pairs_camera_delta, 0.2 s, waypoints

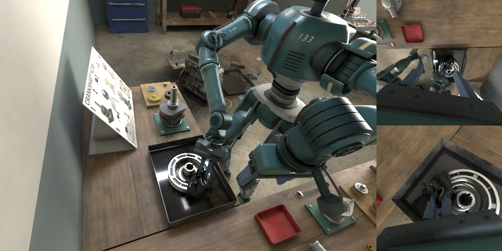R 52 179 725, -28 94 21, -93 -32 18, 12. L 159 115 430, -12 54 83, -99 -2 -13, 76. Base. Camera 699, 11 -71 -70

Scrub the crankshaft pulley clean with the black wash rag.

R: position x=+2 y=-49 z=+55 rotation rx=+0.8 ry=+0.5 rz=-0.2 grip=-4 | L: position x=-1 y=+0 z=+1 | base forward=+0 left=+0 turn_left=+0.0
